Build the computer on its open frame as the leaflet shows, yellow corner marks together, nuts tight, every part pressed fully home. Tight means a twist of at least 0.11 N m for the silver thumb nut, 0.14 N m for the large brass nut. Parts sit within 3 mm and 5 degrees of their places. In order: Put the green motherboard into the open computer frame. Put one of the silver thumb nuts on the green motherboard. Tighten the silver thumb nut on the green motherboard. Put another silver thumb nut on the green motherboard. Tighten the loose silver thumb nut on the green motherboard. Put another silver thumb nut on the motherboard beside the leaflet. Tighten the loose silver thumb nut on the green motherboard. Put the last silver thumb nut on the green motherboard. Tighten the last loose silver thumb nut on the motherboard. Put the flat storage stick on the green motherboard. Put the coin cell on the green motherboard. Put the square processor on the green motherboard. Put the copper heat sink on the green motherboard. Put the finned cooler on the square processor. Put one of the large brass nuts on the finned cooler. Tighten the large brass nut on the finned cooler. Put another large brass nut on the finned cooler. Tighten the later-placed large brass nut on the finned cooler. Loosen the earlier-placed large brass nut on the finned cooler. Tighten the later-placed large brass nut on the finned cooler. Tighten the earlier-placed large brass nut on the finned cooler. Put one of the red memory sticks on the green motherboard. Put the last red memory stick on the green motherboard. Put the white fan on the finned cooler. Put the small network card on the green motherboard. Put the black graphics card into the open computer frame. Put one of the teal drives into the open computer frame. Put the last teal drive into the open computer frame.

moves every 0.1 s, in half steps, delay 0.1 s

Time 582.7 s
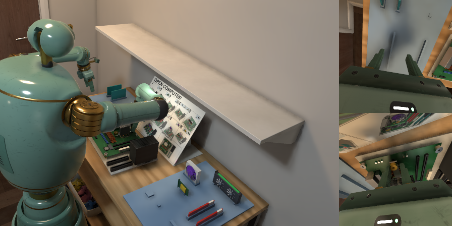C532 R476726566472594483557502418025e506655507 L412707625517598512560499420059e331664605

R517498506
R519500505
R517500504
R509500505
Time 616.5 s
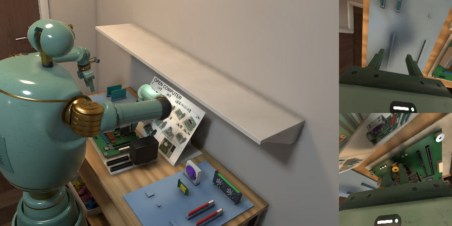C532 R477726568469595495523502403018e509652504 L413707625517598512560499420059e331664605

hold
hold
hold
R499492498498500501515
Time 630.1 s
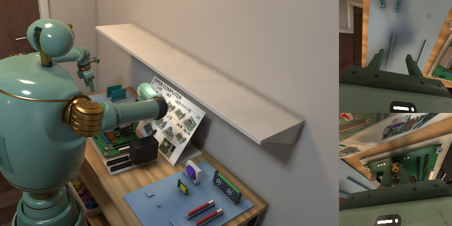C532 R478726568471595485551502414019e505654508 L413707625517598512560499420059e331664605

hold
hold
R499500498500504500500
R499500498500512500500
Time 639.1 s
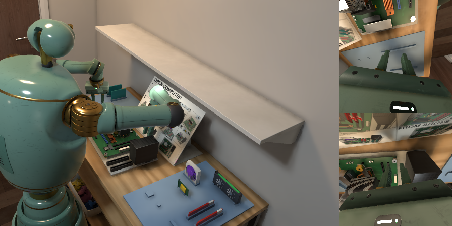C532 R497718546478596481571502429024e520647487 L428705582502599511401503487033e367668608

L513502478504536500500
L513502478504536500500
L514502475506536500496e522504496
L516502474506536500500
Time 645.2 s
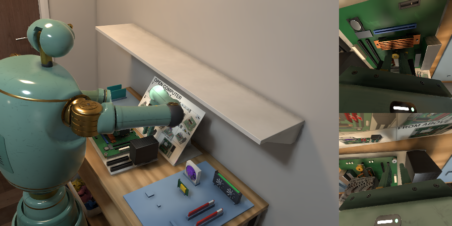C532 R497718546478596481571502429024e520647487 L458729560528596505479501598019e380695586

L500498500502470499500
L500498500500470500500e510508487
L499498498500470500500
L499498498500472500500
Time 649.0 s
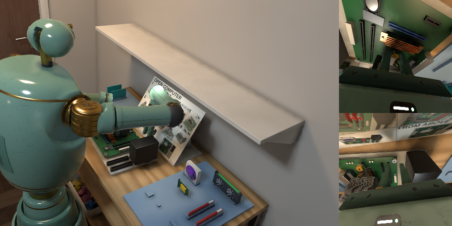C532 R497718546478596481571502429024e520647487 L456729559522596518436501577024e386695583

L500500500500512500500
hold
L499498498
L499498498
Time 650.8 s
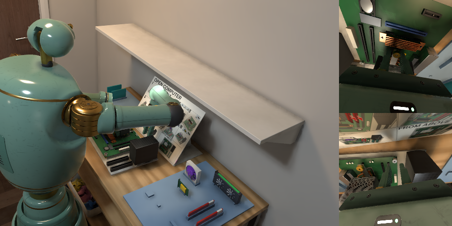C532 R497718546478596481571502429024e520647487 L457728559524596517444500583025e386695583

L491500495
L491500499
L491500506
L491500510
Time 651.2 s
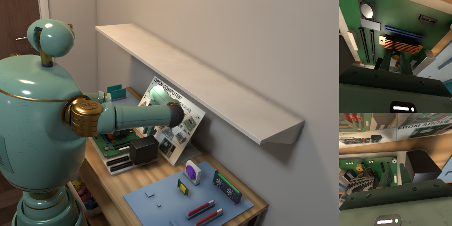C532 R498718546478596481571502429024e520647487 L455728558524596516444500583024e385695583

L497500508
L500500506
L504500509
L507500512
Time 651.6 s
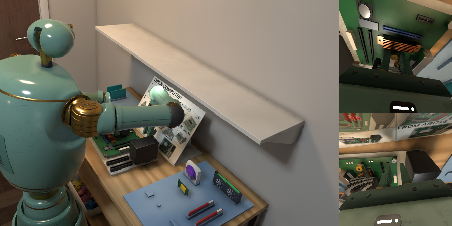C532 R498718546478596481571502429024e520647487 L455729559524596515444501583025e384695584

L510500513
L509500512
L507500506
L506500498
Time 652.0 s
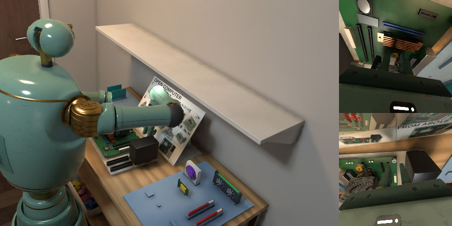C532 R497718546478596481571502429024e520647487 L457729560524596515444501583025e385695584

L506498493
L506498489
L503498490
L496498491
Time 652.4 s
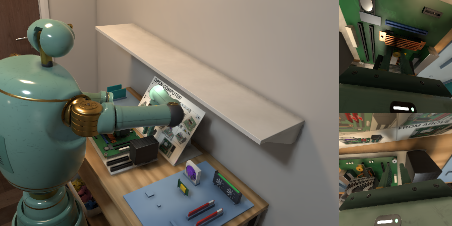C532 R497718546478596481571502429024e520647487 L458729560524596516444500583025e386695583

L493498488
L490500487
L490500487
L491500488
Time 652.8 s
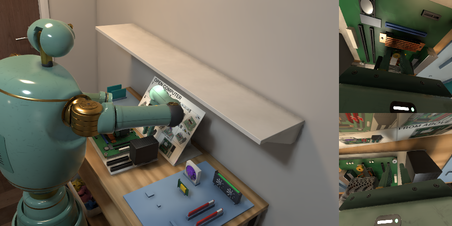C532 R497718546478596481571502429024e520647487 L457729559524596517444500583025e386695583

L491498495
L494498500
L493498505
L493498509
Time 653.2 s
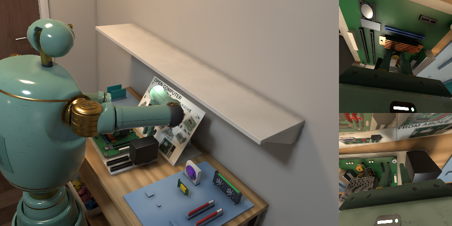C532 R497718546478596481571502429024e520647487 L455729558524596516444500583024e385695584

L497500508
L500500506
L504498509500500500500e499504496
L509498512
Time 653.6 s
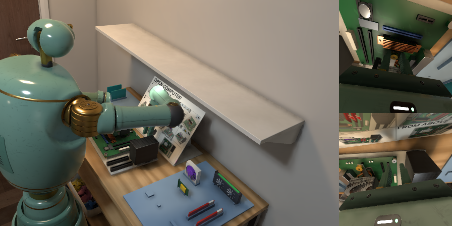C532 R498718546478596481571502429024e520647487 L455728559524596515444501583025e384695584

L509500512
L508500510
L508500503
L506500498
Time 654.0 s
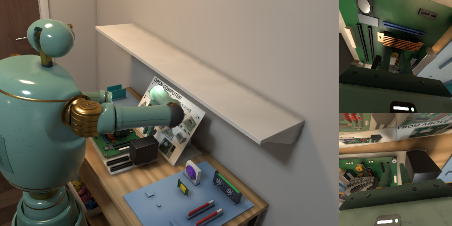C532 R498718546478596481571502429024e520647487 L457728560524596515445501583025e384695584

L506500493
L506500489
L503500490
L497500493
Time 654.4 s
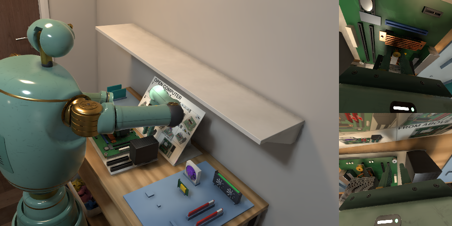C532 R497718546478596481571502429024e520647487 L458729560524596516444500583025e386695583

L494500490
L491498488
L490498487
L490500487
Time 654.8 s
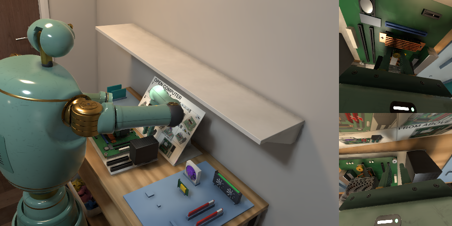C532 R497719546478596481571502429024e520647487 L457729559524596517444500583025e386695583

L491500493
L491500499
L491498504
L491498510
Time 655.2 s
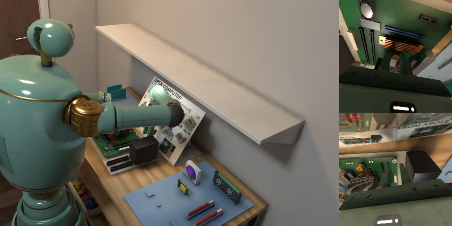C532 R497718546478596481571502429024e520647487 L455729558524596516444500583024e385695583

L497500510
L501500508
L506500510
L509500512
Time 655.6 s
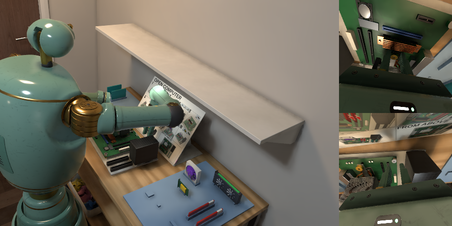C532 R498718545478596481571502429024e520647487 L455729559524596515445501583025e383695584

L509500512
L506500510
L507500506
L506498500
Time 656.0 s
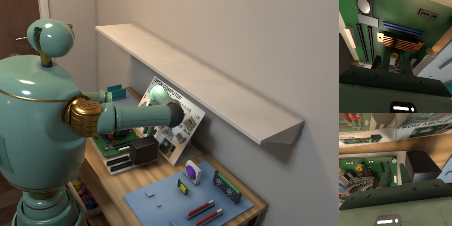C532 R497718546478596481571502429024e520647487 L457729560524596515445501583025e384695584

L500498496
L495498493
L493500494
L494500496
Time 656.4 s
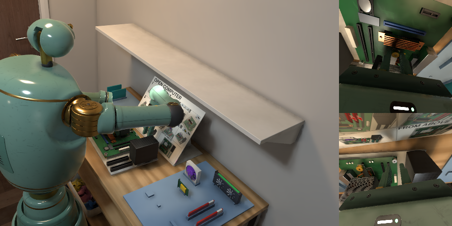C532 R497718546478596481571502429024e520647487 L457728560524596515444501583024e385695584

hold
hold
hold
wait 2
L500498500500500500504
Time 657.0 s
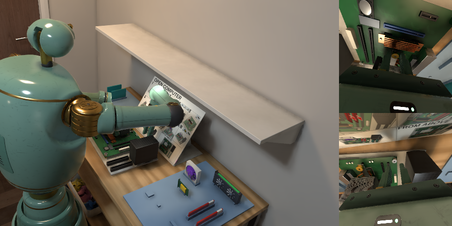C532 R497718546478596481571502429024e520647487 L456729560524596515444501583024e385695584

hold
L499500498500500500497
L497500499
L498498501500504500500
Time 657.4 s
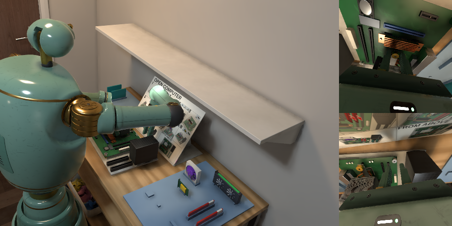C532 R497718546478596481571502429024e520647487 L456729559524596515444501583025e385695584

L500498500500510500500
L500498500500516500500
L500498500500524500500
L500498500500528500500
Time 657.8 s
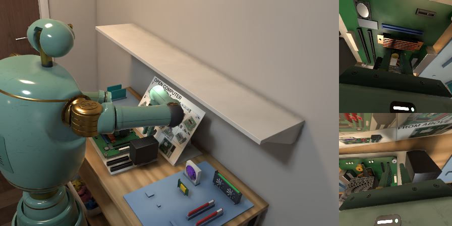C532 R497718546478596481571502429024e520647487 L457728560525596513452501588025e384695584

L500498500500530500500e488502503
L500500500500530500500
L499500498500528500500
L497500499500526500500
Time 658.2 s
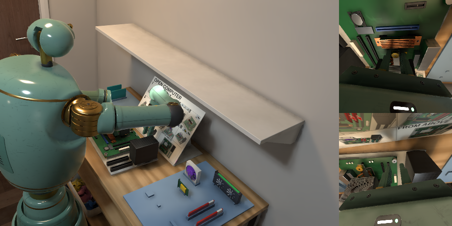C532 R497718546478596481571502429024e520647487 L458728560527596507473500596025e382694586

L497500499499520498500
L498500501499512498500
hold
hold
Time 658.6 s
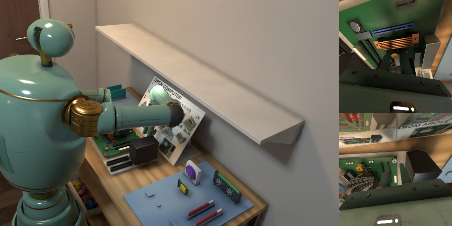C532 R497718546478596481571502429024e520647487 L458728560529596503486501599025e380694587

L499498498
L499498498500500500475
hold
hold
hold
